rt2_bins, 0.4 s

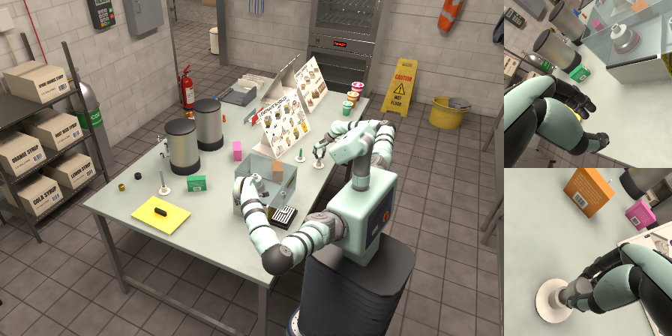R 480 -488 71, -6 -4 -100, 78 63 -7, 16, tips 15 23 106, 18 55 107, 2 49 105. L 381 312 322, 0 0 -100, -86 50 0, 30, tips 12 -18 104, 18 -61 105, 3 -61 105. Base. Camera -314 1077 1314, 51 -61 -61, -77 -64 0

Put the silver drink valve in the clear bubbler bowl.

0 128 127 137 128 128 126 250 128 128 128 128 128 128 128 128 128 128 128 128 128 128 128 160 128 128 128 128 128 128 128 128 128 128 128 128
